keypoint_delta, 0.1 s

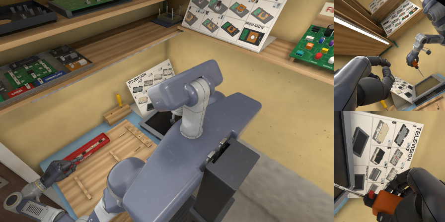R 42 775 863, 43 49 76, -88 2 48, 36, tips 17 21 124, 22 72 126, 4 72 125, -13 71 121, -28 85 110. L -425 787 400, 57 55 61, -37 84 -40, 0, tips 32 -78 95, 29 -110 121, 6 -40 64, -10 -38 59, -22 -38 54. Base. Camera 1828, 0 72 69, 100 1 0

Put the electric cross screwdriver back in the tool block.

R466497461448501532469500502t498537486i498478493m500489496r500494498l500500500 L500500500t500500500i500500500m500500500r500501500l500500500 B500500500
